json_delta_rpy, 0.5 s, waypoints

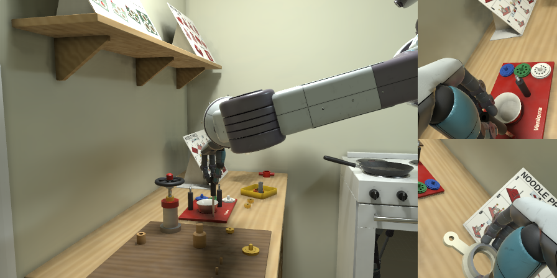R 762 -620 204, 0 0 -100, 84 54 0, 54, tips 22 19 153, 34 92 154, 9 95 155. L 730 -76 161, 0 0 -100, -79 61 0, 9, tips 21 -42 153, 34 -70 154, 9 -72 154. Base. Camera 281 1089 457, 37 -92 -12, -93 -37 -1

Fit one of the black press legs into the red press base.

{"right": {"position": {"x": 0.0, "y": 0.2, "z": 1.1}, "grip": 0.33, "thumb": {"thumb_x": 1.7, "thumb_y": 18.0, "thumb_z": -2.1}, "index": {"index_x": -0.7, "index_y": -6.9, "index_z": -1.0}, "middle": {"middle_x": -0.4, "middle_y": -10.6, "middle_z": -2.9}}, "left": {"position": {"x": 0.3, "y": -0.1, "z": -4.1}, "grip": 0.00, "thumb": {"thumb_x": 1.1, "thumb_y": -13.4, "thumb_z": -4.0}, "index": {"index_x": -1.7, "index_y": 6.1, "index_z": -1.9}, "middle": {"middle_x": -0.6, "middle_y": 6.7, "middle_z": -2.9}}, "base": {"forward": 0.1, "left": 0.0, "turn_left": 0.0}}
